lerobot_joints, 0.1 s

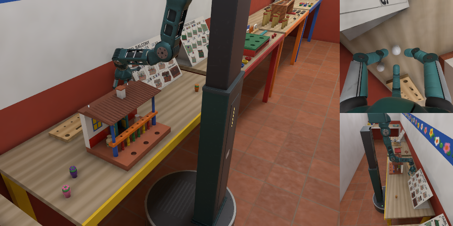R joints -1 6 76 -38 -65 -107, 438 -56 70, 0 0 -100, -50 87 0, 44, tips 0 -30 153, 26 15 153, -26 15 153. Torso joints 836. Base. Camera -396 1035 774, 39 -76 -53, -89 -46 0
{"j1.pos": -1.0, "j2.pos": 5.7, "j3.pos": 75.8, "j4.pos": -38.3, "j5.pos": -65.1, "j6.pos": -107.4, "grip.pos": 30, "thumb_x.pos": 0.0, "thumb_y.pos": -30.1, "thumb_z.pos": 152.5, "index_x.pos": 25.9, "index_y.pos": 15.0, "index_z.pos": 152.5, "middle_x.pos": -26.2, "middle_y.pos": 15.1, "middle_z.pos": 152.6, "t1.pos": 835.7, "forward.pos": 0.0, "left.pos": 0.0, "turn_left.pos": 0.0}

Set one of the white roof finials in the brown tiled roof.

{"j1.pos": -1.1, "j2.pos": 6.4, "j3.pos": 73.0, "j4.pos": -39.0, "j5.pos": -63.4, "j6.pos": -105.8, "grip.pos": 30, "thumb_x.pos": 0.0, "thumb_y.pos": -30.3, "thumb_z.pos": 152.6, "index_x.pos": 26.4, "index_y.pos": 14.8, "index_z.pos": 152.6, "middle_x.pos": -26.7, "middle_y.pos": 15.0, "middle_z.pos": 152.7, "t1.pos": 835.7, "forward.pos": -0.1, "left.pos": 0.0, "turn_left.pos": 0.0}
